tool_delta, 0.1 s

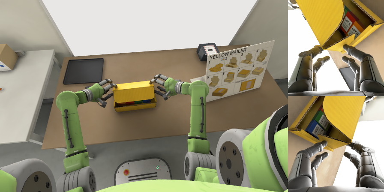R 65 655 445, -68 56 47, -43 -83 36, 44, tips 18 -30 147, 18 30 147, -18 30 147, -18 -30 147. L -180 649 418, 50 60 62, -50 79 -36, 36, tips 19 25 147, 18 -27 147, -18 -25 147, -18 25 147. Base. Camera 1531, 0 87 50, 100 0 0

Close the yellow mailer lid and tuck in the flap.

R499497500504501486499t500501500i500500500m500500500r500500500 L500501501499500504484t501500500i500505499r500500500 B500500500
